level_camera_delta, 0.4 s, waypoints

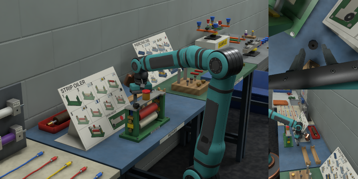R 38 850 2114, 0 100 0, -95 0 -30, 46. Base. Camera 1724, 0 34 94, 100 0 0

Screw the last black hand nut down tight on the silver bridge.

R500537500
